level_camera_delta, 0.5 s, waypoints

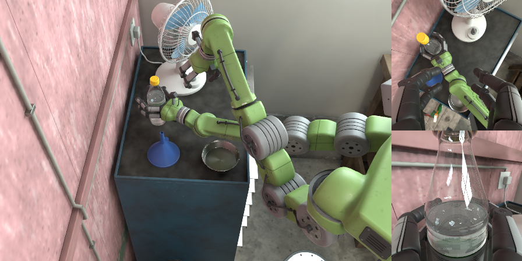R -175 1115 1042, -85 0 52, 52 0 85, 51, tips 18 -36 147, 18 32 147, -18 32 146, -18 -32 147. L 14 936 963, -18 94 29, 91 4 42, 60, tips 18 38 146, 18 -38 147, -18 -38 147, -18 38 147. Camera 1215, 0 78 62, 100 -1 0

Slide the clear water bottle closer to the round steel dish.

R500500500500500500482t500511500i500491500m500491500r500509500 L500500500500500500499t500499500i500500500
